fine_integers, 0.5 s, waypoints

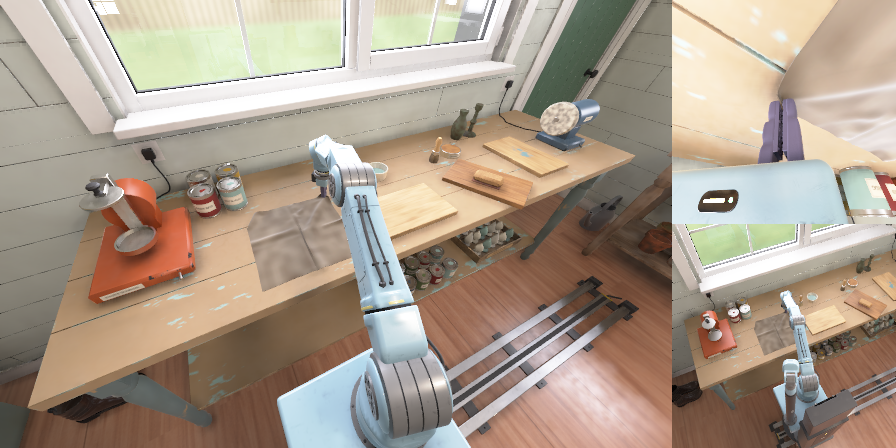R 755 -153 907, 4 0 -100, -71 70 -3, 2. Base. Camera 14 149 1526, 64 -31 -70, -43 -90 0
75476,-15309,90742,-11923,28637,-200,176,0,0,0

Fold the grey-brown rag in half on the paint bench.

75737,-15669,91138,-11915,28622,-226,2689,1,-22,0
